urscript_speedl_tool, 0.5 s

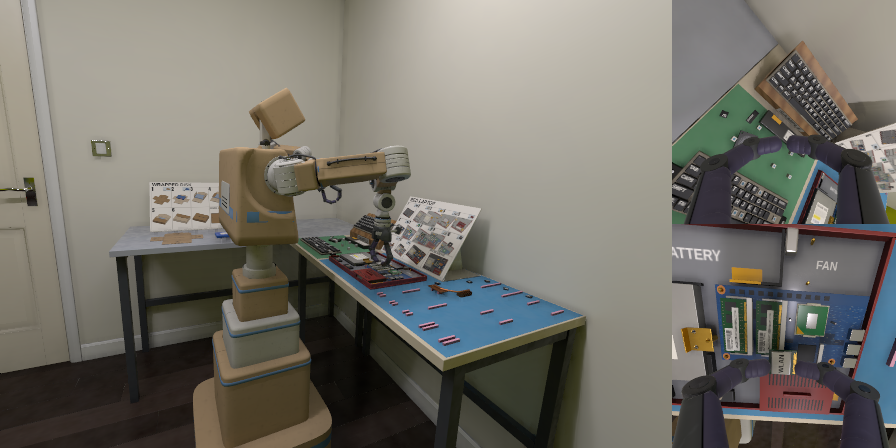R 176 355 1091, 0 100 1, 45 0 -89, 24, tips 0 -22 130, 0 19 130. L 14 190 1635, 62 77 13, 76 -55 -35, 4, tips 0 11 130, 0 -10 131. Base. Camera 400, 1 19 98, 100 -4 0

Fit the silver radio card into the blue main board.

speedl(in_tool([-0.003, -0.009, -0.004, -0.01, 0.00, 0.00]), a=5) # right
rq_move(237) # right
set_thumb([0.000, 0.000, 0.000]) # right
set_index([0.000, 0.000, 0.000]) # right
speedl(in_tool([0.005, -0.009, -0.003, -0.01, 0.00, 0.00]), a=5) # left
rq_move(246) # left
set_thumb([0.000, 0.000, 0.000]) # left
set_index([0.000, 0.000, 0.000]) # left
set_base([0.015, -0.041, -0.058])
